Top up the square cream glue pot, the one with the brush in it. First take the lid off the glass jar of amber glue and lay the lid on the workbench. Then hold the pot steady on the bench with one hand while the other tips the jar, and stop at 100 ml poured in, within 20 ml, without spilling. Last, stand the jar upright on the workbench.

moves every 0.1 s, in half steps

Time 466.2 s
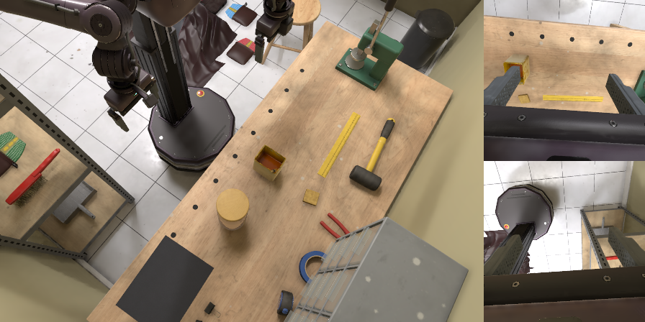C569 R445698357500600500442500418110e376624385 L533693409500600500558500582110e544620483

R500498503 L498498504
R506502498499502498500e508494497
R518510491496504495500e514484499
R537522476492506493500e525474493 L501500504
R556534462487510490500e534482476
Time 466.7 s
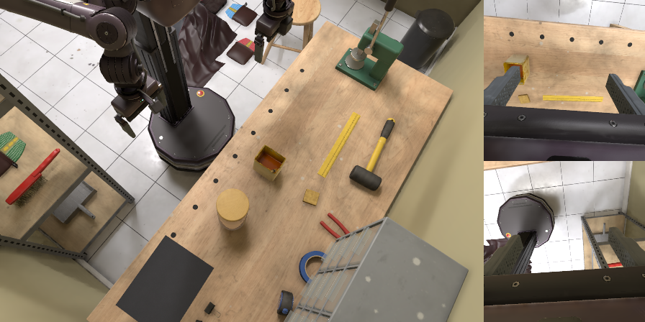C569 R451702352504600496439499420110e379621384 L532693410500600500558500582110e544619483

R571540451485512487500e537504454
R577544446484512482500e538520441
R578544445484514482500e537536434
R576544444482514483500e543538434
R576544444482514483500e550528444
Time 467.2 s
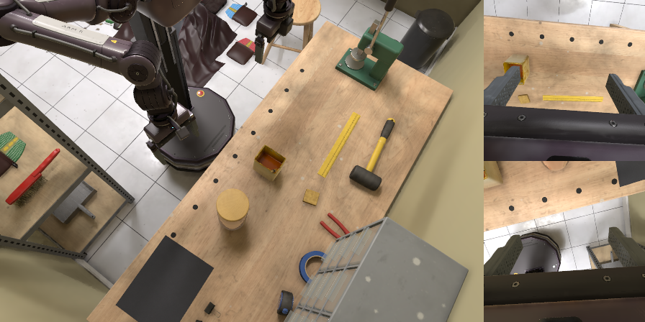C569 R473715336516597480430498429110e390626369 L532693409500600500558500582110e544619483

R578542447481514482500e557518453
R578542447481514482500e565512460
R578542445482512483500
R576540444482512483500
R571538448484512482500
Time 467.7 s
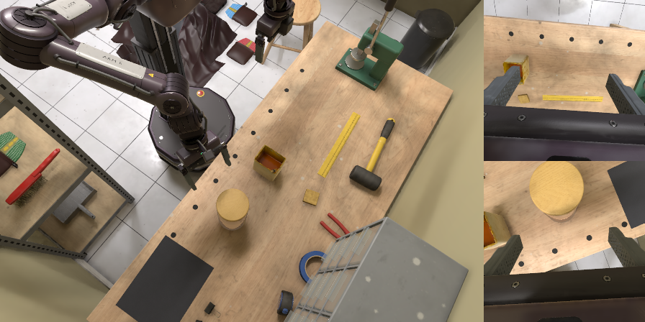C569 R494727321527589463421498439110e408629358 L533693410500600500558500582110e544619483

R557530459486510485500
R539520472490506490500
R521508489494504495500
R507500500498502497500
hold
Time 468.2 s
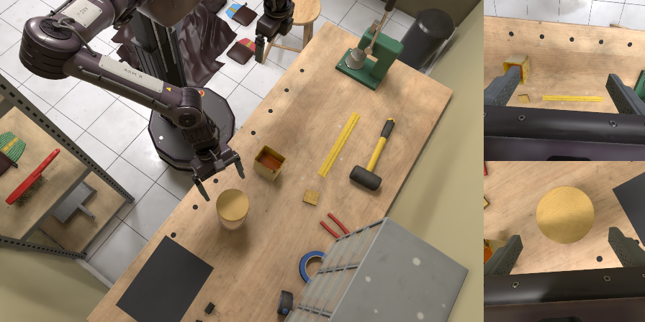C569 R502732315530585457418500443110e418631355 L533693410500600500558500582110e544619483

hold
hold
hold
hold
R498496504
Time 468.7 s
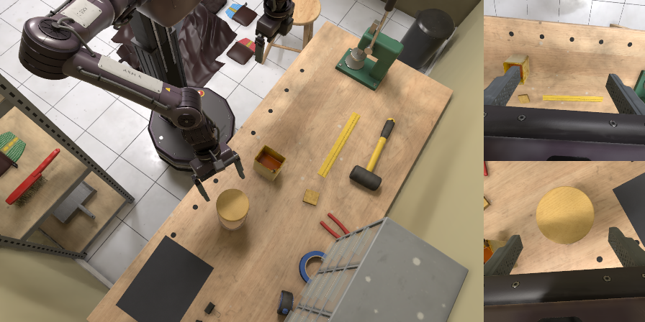C569 R502732315530585457418500443110e418631355 L533693409500600500558500582110e544619483

R498494504
L498498504
hold
hold
R503504498
R508512491
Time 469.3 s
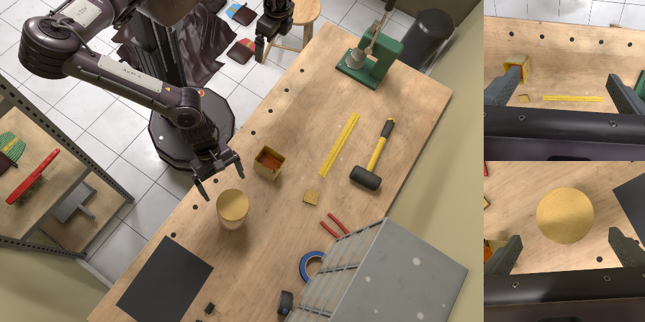C569 R502732315530585456418500443110e418631355 L532693409500600500558500582110e544619483

R514524482
R516532475
R516534475
R514532479
R511530484
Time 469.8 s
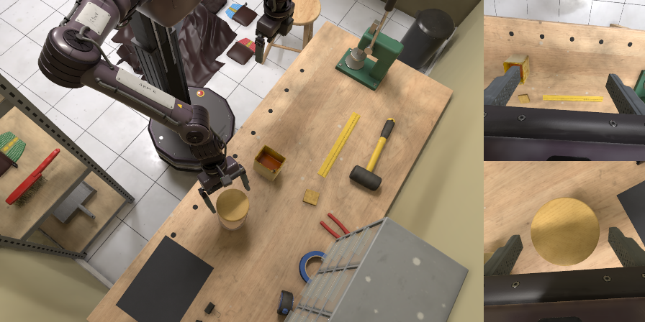C569 R507741308530585457418500443110e427635353 L533693409500600500558500582110e544619483

R509526488
R507518492
R503510498
R501504502
hold
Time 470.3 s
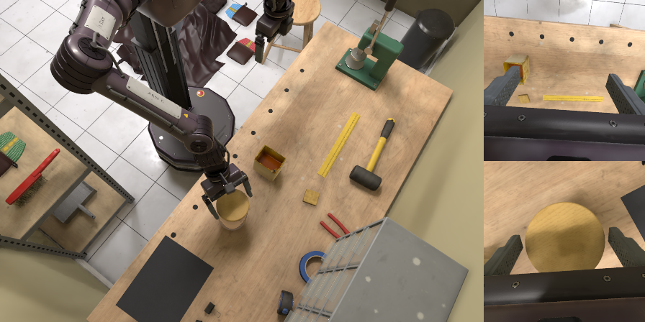C569 R508746305530585457418500443110e431638352 L533693409500600500558500582110e544619483

hold
R500498503500500500478
hold
hold
R498496504
hold
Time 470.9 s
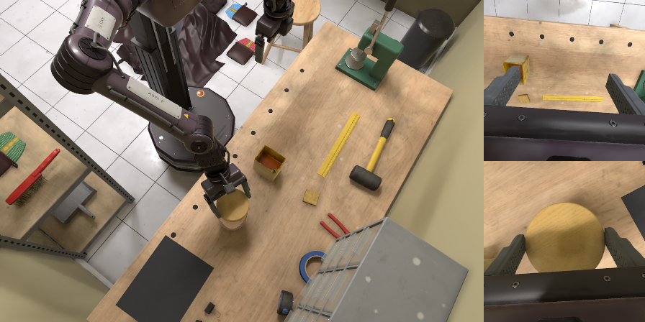C569 R509746305530585457418500443098e431638352 L533693409500600500558500582110e544619483

hold
hold
R500492503
R500484503
R498472504e505484506
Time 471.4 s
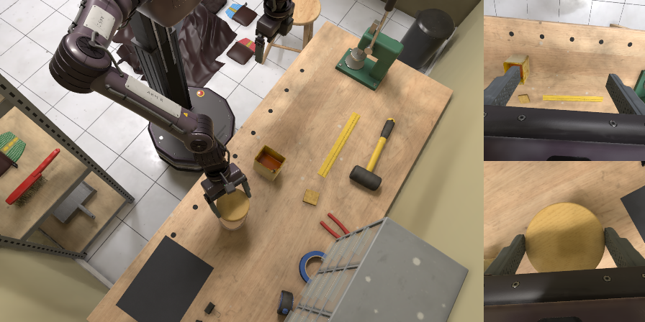C569 R508744305530585457418500443098e430638352 L533693409500600500558500582110e544619483

R498464504498500501500e503482508
R500468503
R498480504
R500488503
hold
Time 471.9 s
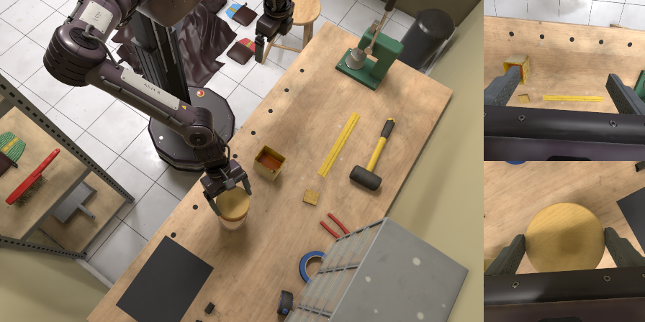C569 R509738305530585456418500443098e429634353 L533693409500600500558500582110e544619483

hold
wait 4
R498496504
hold
hold
R484500499
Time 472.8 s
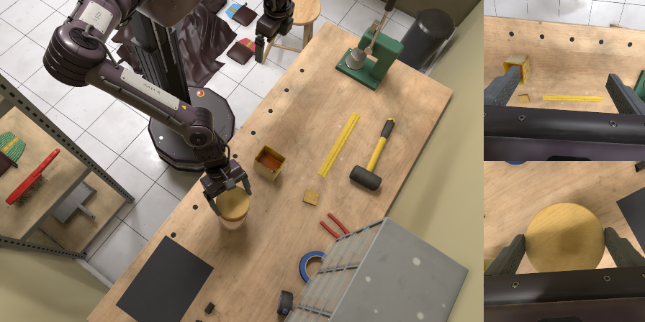C569 R508738305530585456418500443098e429634353 L533693409500600500558500582110e544619483

R466500496
R441500490
R421502483
R410508481
R410512481e428522508
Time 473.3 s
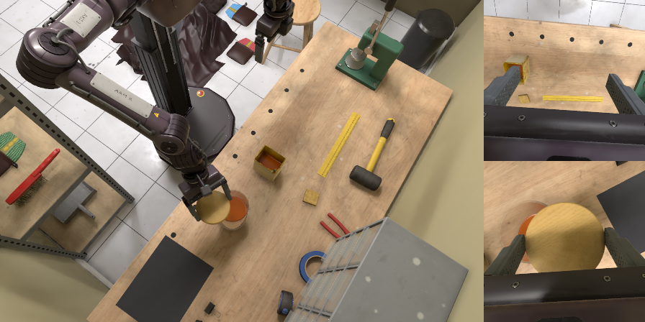C569 R491740301530585456418500443098e412638354 L532693409500600500558500582110e544619483

R422528484500500500500e446524506
R437546488e467530500
R453564491e490534493
R464570495e500534490
R474554500e505528491
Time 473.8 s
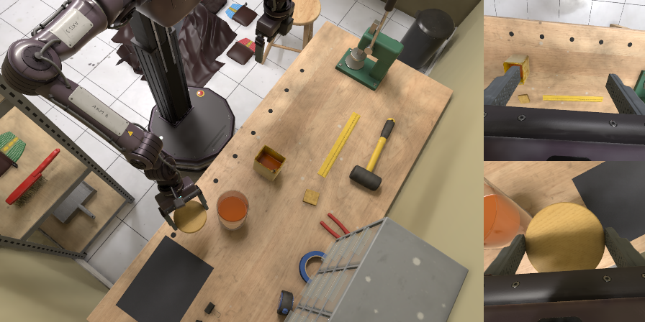C569 R475755297530585457418500443098e403646353 L533693409500600500557500582110e544619483

R484532499e510516493
R491514505
hold
R498494504
hold
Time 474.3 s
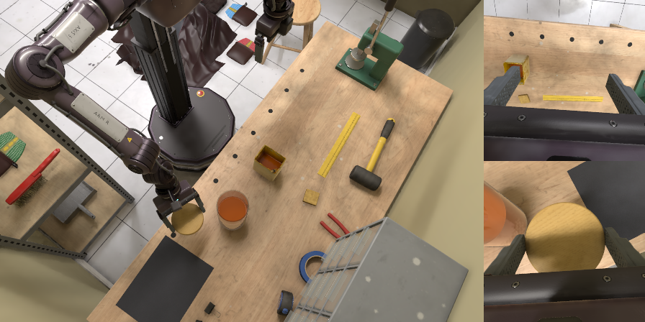C569 R473759296530585457418500443098e403648353 L532693409500600500558500582110e544619483

hold
hold
R498502504 L498504504
R498512504e506516498 L498514504e498516494
R498526504e504532499 L501530504e498532494
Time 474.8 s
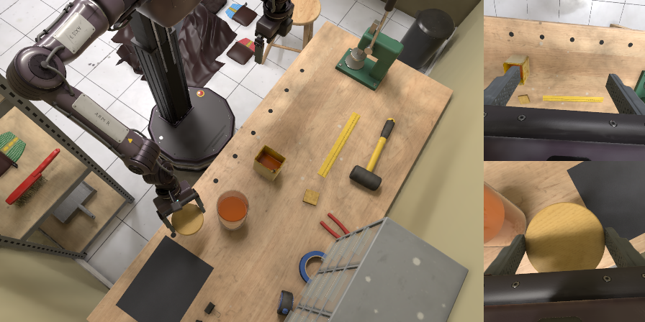C569 R473761296530585457418500443098e403650353 L532695409500600500558500582110e544621483

R498540504e508542497 L501542504e501544494
R500544503e509544495 L500546503e501544494
R500542503e508542497 L498544504e499542496
R498538504e506540498 L498540504e498542494
R498534504e506538498 L498536504e498542494
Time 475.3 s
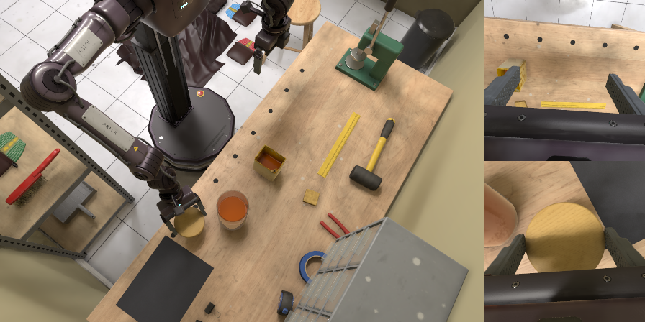C569 R473774296530585457418500443098e404661352 L533707409500600500557500582110e545632483

R498534504e506538498 L499536506e498540494
R498532504e506538498 L499536506e496538495
R500526503e501536502 L500530503e494536495
R500514503e498524501 L500516503e494526495
Re503508500
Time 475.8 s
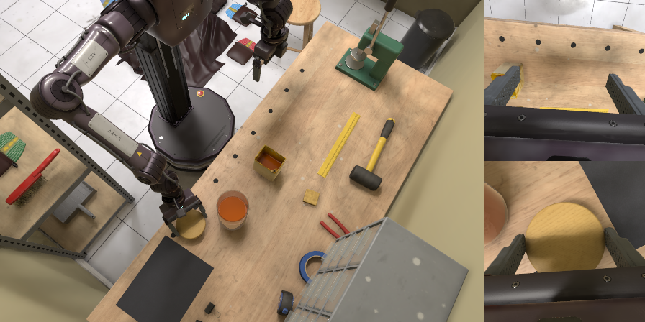C569 R474782296530585457418500443098e403671353 L533716409500600500557500582110e544642483

hold
hold
hold
R497498502
R497500502
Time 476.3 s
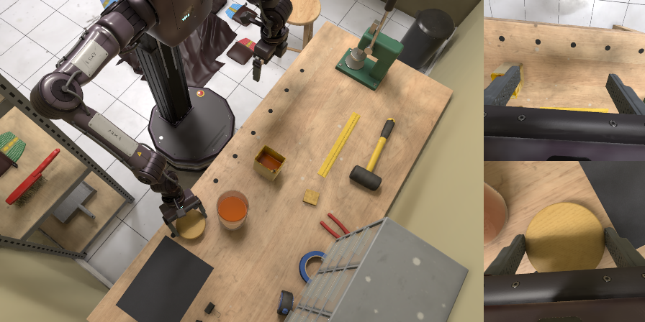C569 R473782296530585457418500443098e403671353 L533716409500600500558500582110e544642483

R497502502
R498504504
R500506503
R500506503
R498504504500500500514
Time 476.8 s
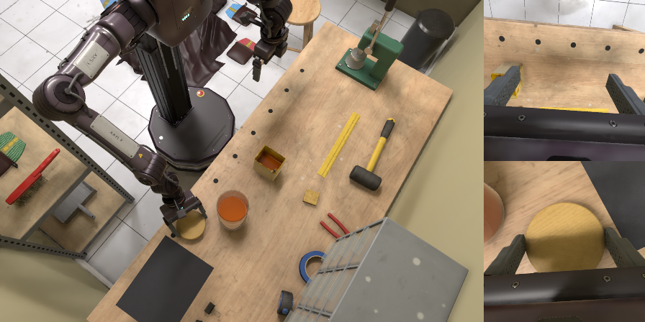C569 R473784296530585457418500443098e404672352 L533716409500600500558500582110e544642483

hold
hold
hold
R498498501
hold
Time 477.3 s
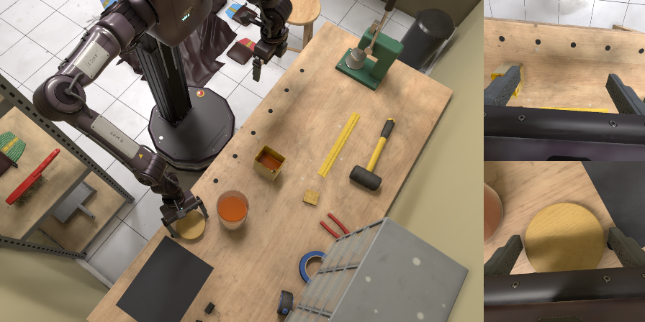C569 R473785296530585457418500443110e404672352 L533716409500600500558500582110e544642483

hold
R498496504
hold
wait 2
R496486505 L497502500497510502500e494492499
R496472508499500498500 L495504494494524505500
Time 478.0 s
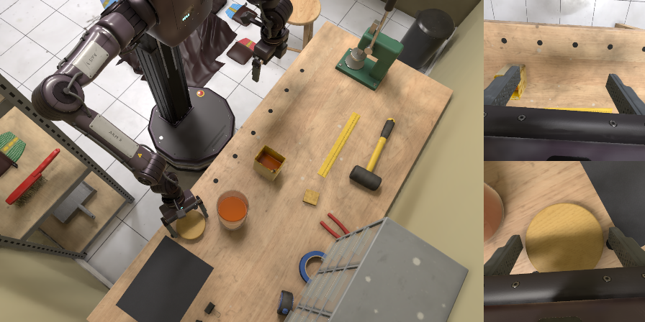C569 R473783296530585457418500443110e403672352 L532716409499600499562502578110e544641484

R497456520495502496500 L492508486490540507500
R502448532490502493500e466482518 L488514481487554510500
R516454551477500483500e473478518 L489516479486562511500
R531466567463498475500e483492511 L490514477484564512500
R538478566459498473500e483528501 L491512479485556509500
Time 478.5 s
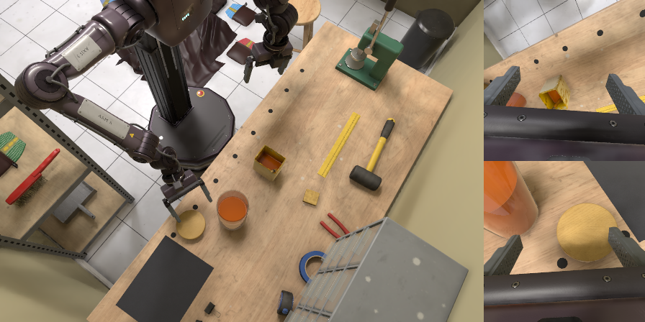C569 R478772309542568441418500442110e396667357 L530720402486599490593517534110e546644485

R540484555462500474500e470574498 L491510482486546505500
R539488548466500476500e453626508 L492510483486542505500
R537490535469502479500 L493510485486538505500
R533488520471502482500 L496506488487532503500
R531488517471502482500e481658550 L497506490487530503500
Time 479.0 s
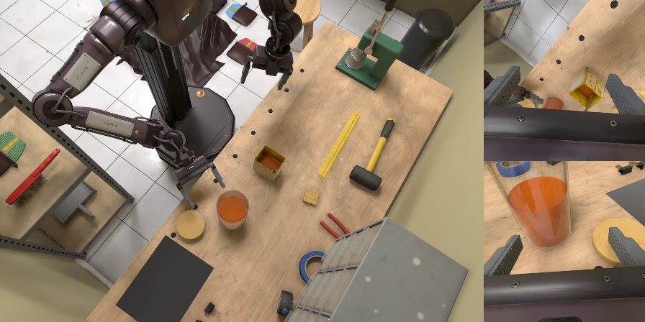C569 R489769318553539424418501443110e384700362 L528723397478596485597522495110e548646485

R537488519473500481500e510632543 L497506490487532503500
R539488518475500484500e520614543 L498510484482542503500
R532490516476502486500e525596542 L496512475475554504500
R519494511484502489500e520556525 L495514474470560503500
Re507520510 L495514474467560500500
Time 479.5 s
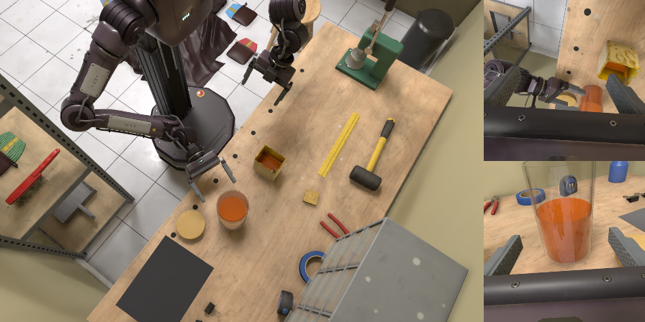C569 R497767321556517419417501444110e388727372 L527726390466591478582518446110e550649484

L498514474465558497500
L499514476462558496500
R500498503 L502514476462556496500
L502514476461556495500e504516489
L503516478460556493500e504514492
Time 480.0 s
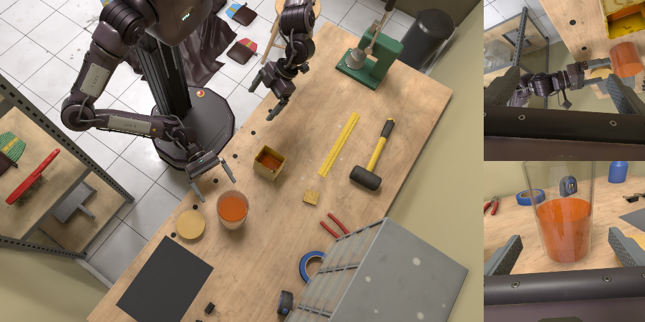C569 R497767321556517419417501444110e388727372 L528731382455583469540488409110e552653483

L506516478455552491500e508520494
L507516477453550488500
L509516478452550487500
L510518480452548487500
L511520481452546484500
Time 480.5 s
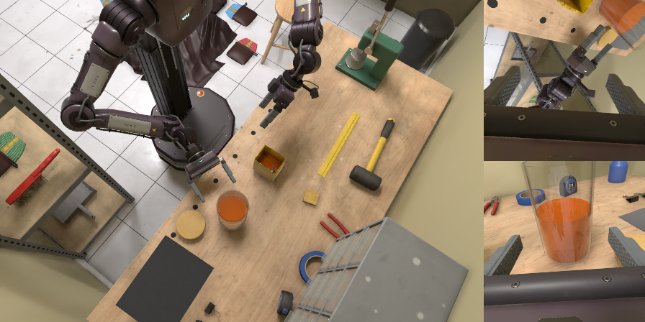C569 R497767321556517419417501444110e388727372 L530736375446573458491446417110e554659482

L514520482450544481500
L515522483447542477500
L518524484449540476500
L518524484448540475500e510542493
L519526485446538473500e512548496
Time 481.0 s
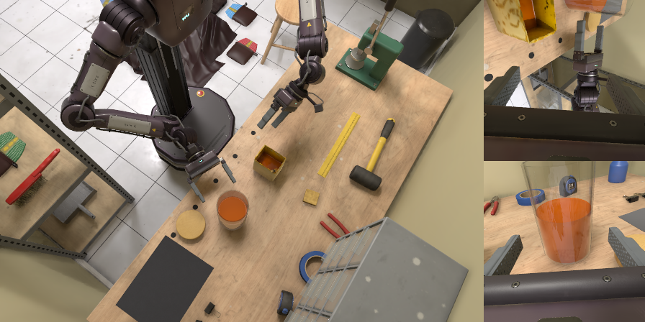C569 R497767321556517419417501444110e388727372 L535743370442562447449422463110e556667480

L521526489447536470500e510546497
L521528491447534467500e508544501
L522530493449530466500e508546501
L524532494450528465500e507548500
L524532494449528463500e506550498
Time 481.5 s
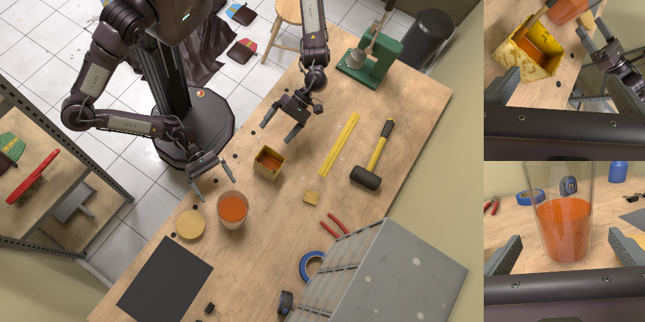C569 R497767321556517419417501444110e388727372 L541752367443552437423439519110e559679481

L525536496449526461500e503548498
L527538499451524457500e504548502
L527538502453522455500e501548504
L527534502455520459500e500548503
L520530503464516467500
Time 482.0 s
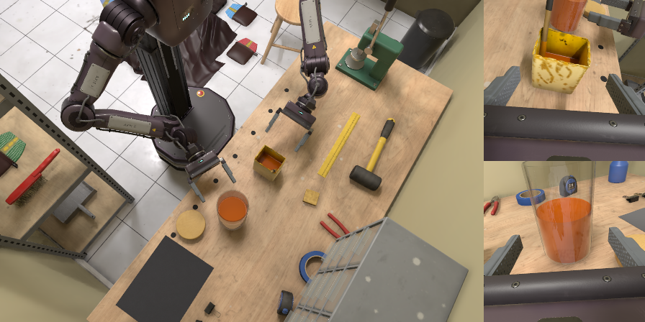C569 R497767321556517419417501444110e388727372 L549762366447544427416489554110e560691482

L512518503476510478500
L505508504487506490500
hold
hold
hold
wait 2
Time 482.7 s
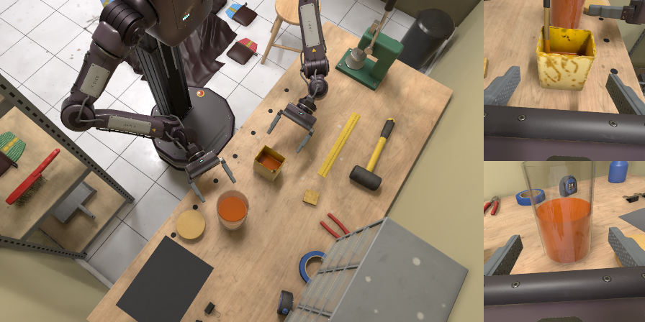C569 R497767321556517419417501444110e388727372 L550764366448542426418500558110e560695482

L499496506
hold
hold
L498498504
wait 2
R505498496 L496504498
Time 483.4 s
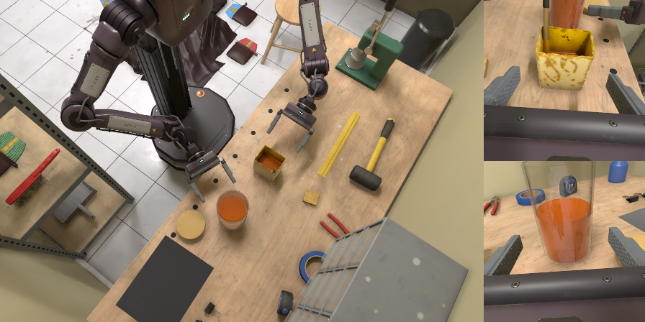C569 R497767321556517419417501444110e388727372 L550764366448542426418500557110e560694482

R512498483498498501500 L490514490499498498500
R523498467 L481526479
R530498454 L475534471502496499500
R533498452 L472534466
R531498456 L474526467
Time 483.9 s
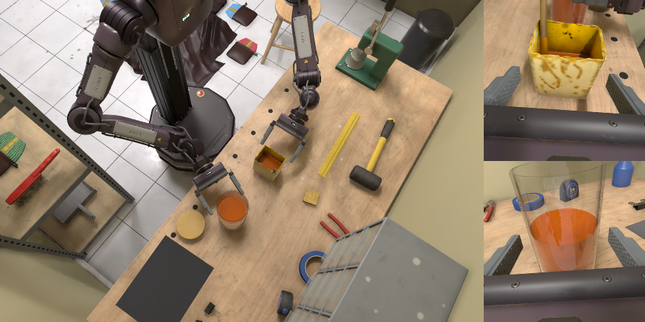C569 R505767310556517419418500443110e393730371 L544773358450543425417500556110e555701476

R529498460 L474520470
R526496462 L476516473
R522496470 L481512479
R517496482 L487506487
R508498494 L494502495
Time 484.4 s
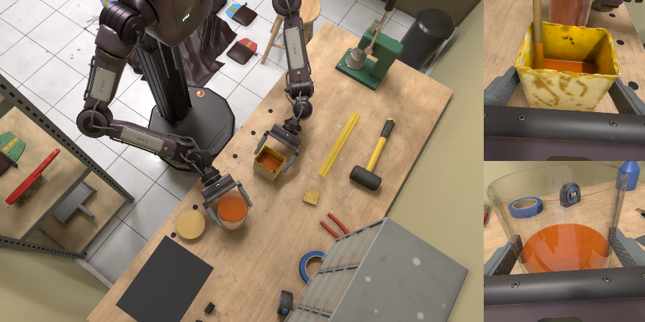C569 R511767301556517419418500443110e399733370 L539777351450543425417500556110e549707469

hold
hold
R498496504500500500478 L501498504500498500472
L500498503
R498498501
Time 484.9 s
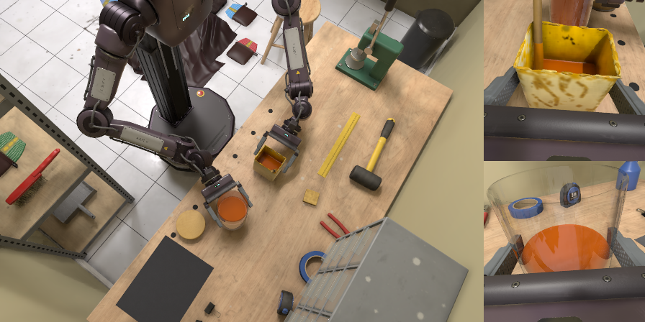C569 R511767301556517419418500443099e399733370 L540777351450543424416500555108e548707469

hold
hold
hold
hold
hold
R500490503
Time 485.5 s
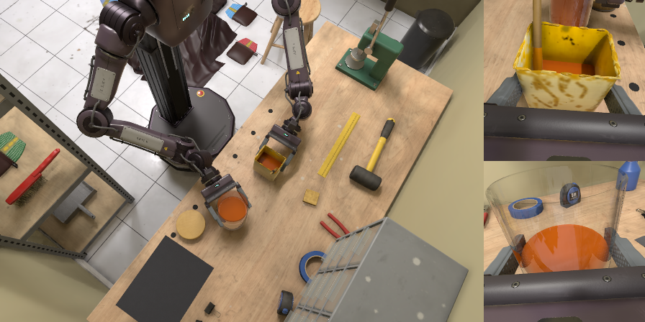C569 R511767301556517419418500443099e399733370 L539777351450543424416500555091e548707468

R501478504e500488490
R500462510498500504500
R502446519493500508500
R504452535488500514500
R505458549485502519500
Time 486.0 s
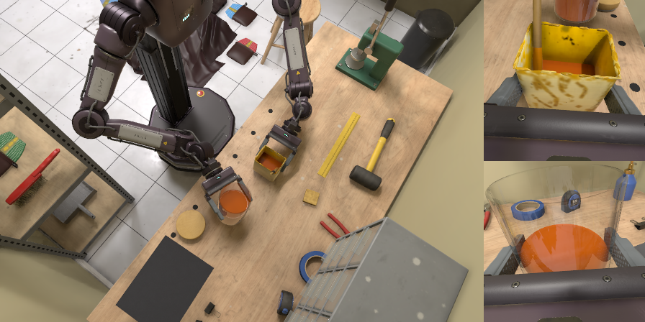C569 R511759306554519418418489443099e398730368 L540777351450543424416500555091e549707469

R506464556483502523500
R508468560481500525500
R511472560480502526500
R511474560480502526500
R513476553481500525500
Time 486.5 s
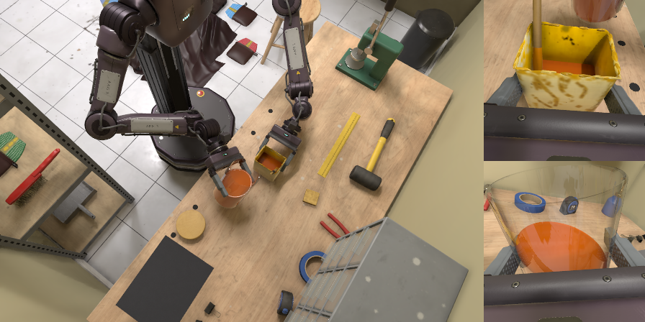C569 R513753321548517414424459449099e404735369 L540777351450543424416500555091e549707469

R517478545481502525500
R521482537483502523500
R523484533483502523500
R523484533481500525500e547538532
R523486533483500523500e543540543
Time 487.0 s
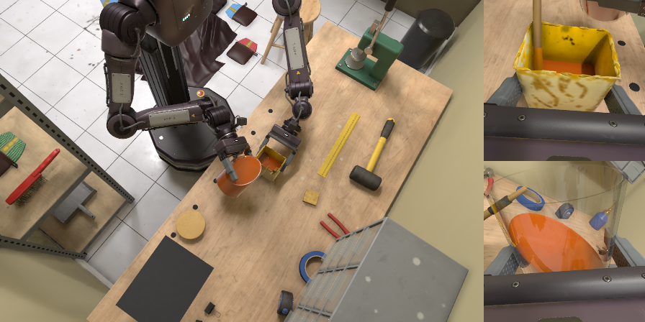C569 R519750330543514411436435459099e416744375 L540777351450543424416500555091e549707469

R519488531484502522500e540536542
R518488529484502522500e538532539
R514490522488500517500e529522531
R508490514493500510500e519514521
R502492509496500505500
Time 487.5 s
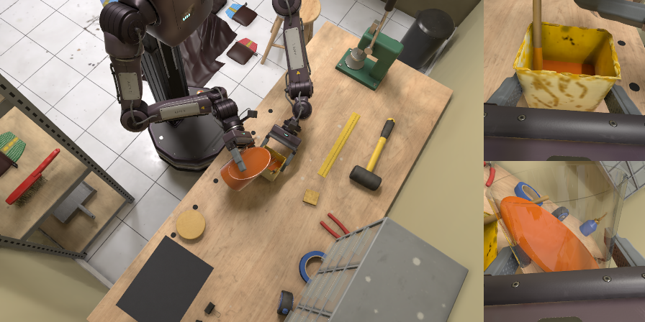C569 R523749335541511409447422467099e423752385 L540777351450543425417500555091e548707468

R499494506
hold
R501494504498500501500
hold
R498494504497500502500
R498494504495500504500
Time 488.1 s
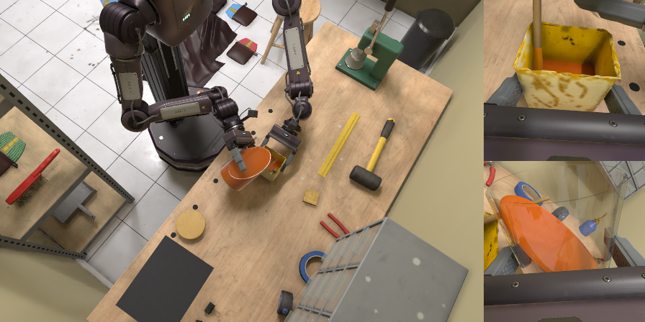C569 R523749335540511409447422467099e423752385 L540777351450543425416500555091e548707468

R498494504493500508500e504506512
R501492504491500515500e506512524
R499492506489500519500e508514527
R499490506488500517500e508514527
R499492506488500517500e507512525
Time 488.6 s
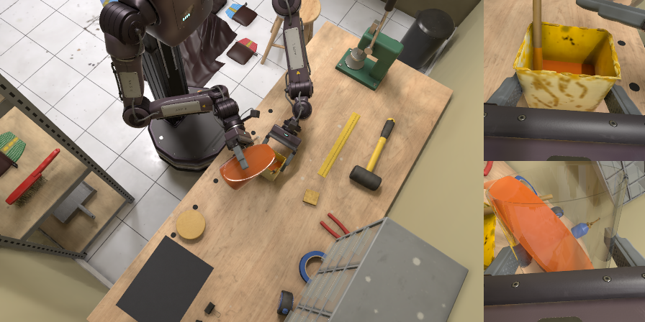C569 R523748336539509408458413474099e424755391 L540777351450543425416500555091e548707468

R500492503491500515500e507508520
R500494503493500510500e508506514
hold
R498494504
hold
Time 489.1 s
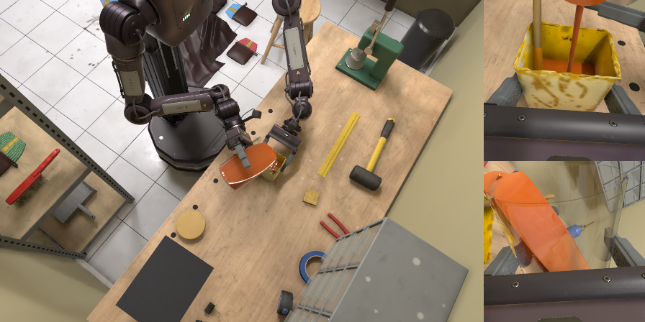C569 R523748335539507408465409478099e424757394 L540777351450543425416500555091e548707468

hold
Re506504508
hold
R499494506497500502500e507506515
Re507506520
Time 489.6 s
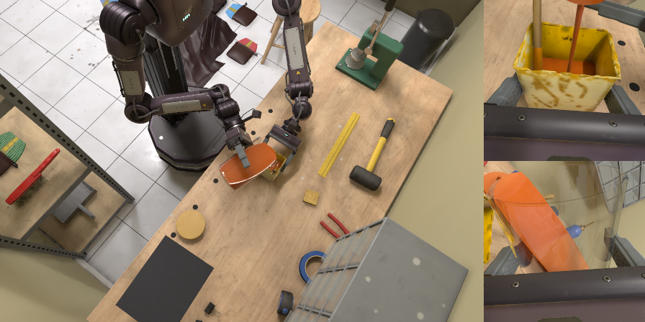C569 R523748335539507408465409478099e424758396 L540777351450543424416500555091e548707468

hold
Re507504515
hold
R498494504498500501500e507506515
hold
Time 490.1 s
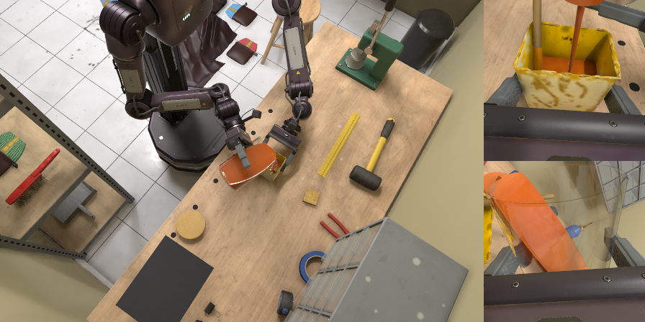C569 R523748335538507408465409479099e424759401 L540777351450543424416500555091e548707468

hold
R499494506497500502500
hold
hold
R500494503500500500500
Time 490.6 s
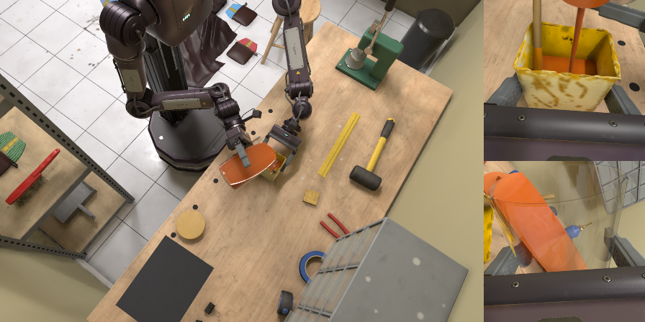C569 R523748336538506408466408480099e424759401 L540777351450543424416500555091e548707468

hold
hold
R498494504497500502500
R500494503498500504500
hold
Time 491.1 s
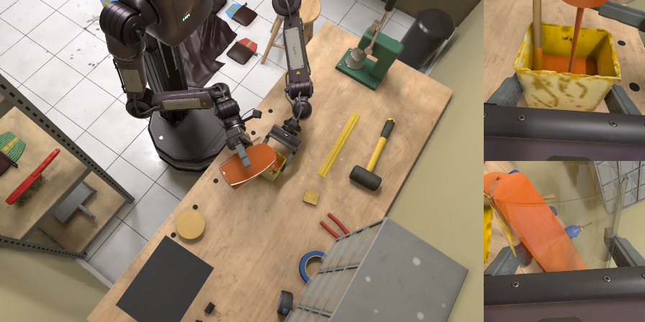C569 R523748336538507408467408479099e424759401 L540777351450543424416500555091e548707468

hold
R498494504
hold
hold
hold
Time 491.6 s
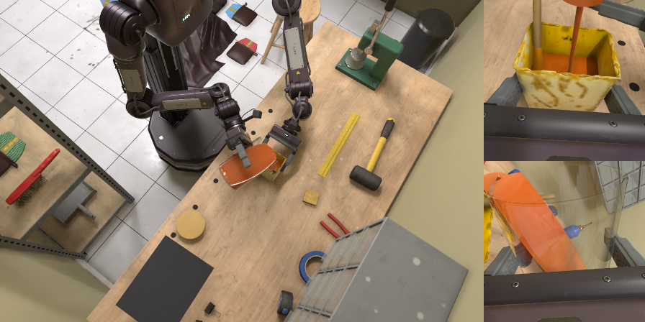C569 R523748335538507408467408479099e424759401 L540777351450543424416500555091e548707468

hold
hold
hold
hold
hold
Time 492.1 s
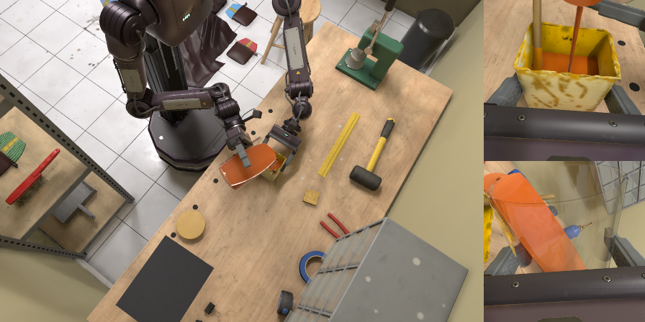C569 R523748335538507408467408479099e424759401 L540777351450543424416500555091e548707468

hold
hold
hold
hold
R498494504496500501500
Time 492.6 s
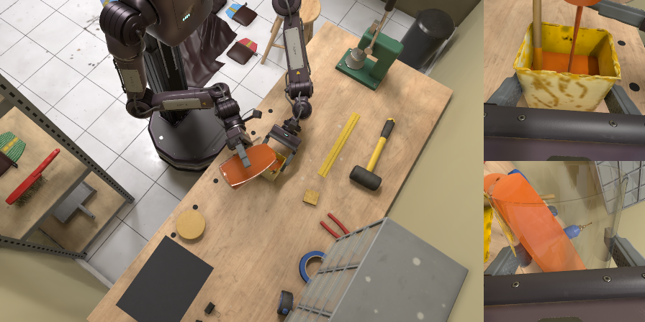C569 R523748335538507408467408479099e424759401 L540777351450543424416500555091e548707468

hold
hold
R500496503500502500500
R501496504504502495500
R501496504506500488500
